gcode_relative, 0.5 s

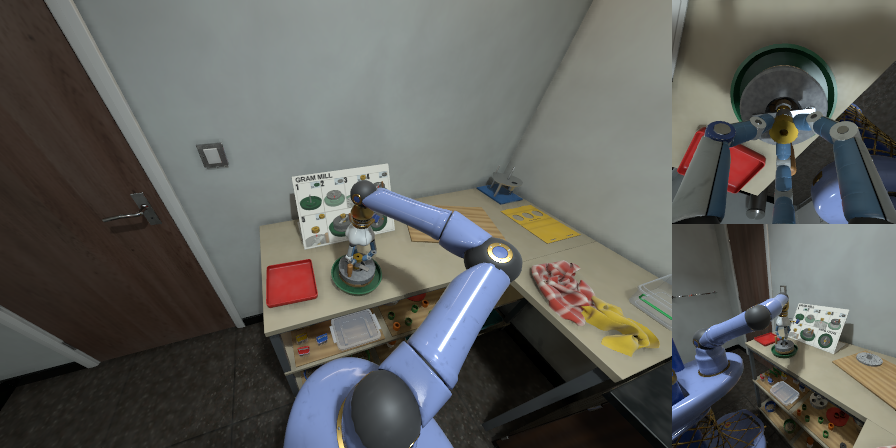R 448 -188 107, 0 0 -100, -99 11 0, 25, tips 0 -21 146, 18 10 145, -18 9 145. Base. Camera 16 113 683, 69 -35 -64, -45 -89 0

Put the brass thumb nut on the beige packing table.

G91 G1 X0.2 Y0.0 Z-0.9 A-0.2 B-0.4 C3.6 S10.9
M100 (middle) 0.3 1.4 0.5
